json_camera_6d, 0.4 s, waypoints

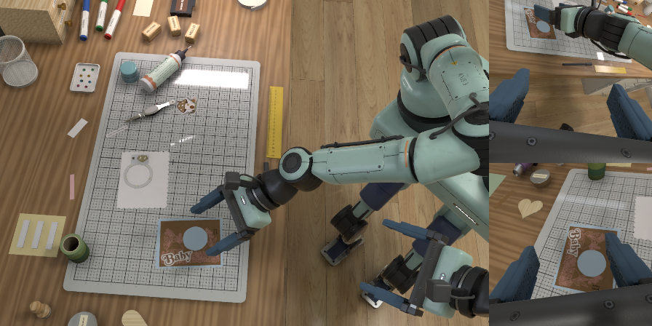R -72 127 953, -77 52 37, -36 -84 41, 80. L 215 147 784, -68 -20 71, 37 -93 9, 94. Camera 1771, 3 -45 -89
{"right": {"position": [-0.072, 0.127, 0.953], "rotation": [-0.524, -0.186, -0.831, -0.361, -0.835, 0.414], "gripper": 0.080}, "left": {"position": [0.215, 0.147, 0.784], "rotation": [-0.636, -0.319, -0.703, 0.367, -0.926, 0.089], "gripper": 0.094}}

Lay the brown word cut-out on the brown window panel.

{"done": true}
